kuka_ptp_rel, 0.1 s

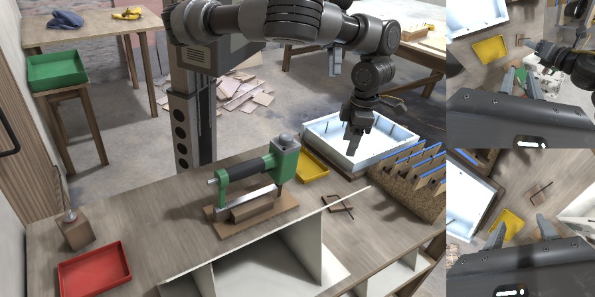R joints 107 20 -117 89 -70 17 -43, 573 -191 183, -1 0 -100, 35 -94 0, 64. L joints 123 7 -105 116 -46 -3 -123, 465 -81 328, 30 -47 -83, 45 -69 56, 26. Torso joints 755. Base. Camera 635 -946 687, -42 67 -61, 84 54 1

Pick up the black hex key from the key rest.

R: PTP_REL {A1 -1.47, A2 0.20, A3 0.32, A4 -2.11, A5 -0.59, A6 -0.85, A7 5.68}
L: PTP_REL {A1 -0.37, A2 -0.56, A3 0.17, A4 -0.24, A5 0.23, A6 -0.69, A7 -0.04}
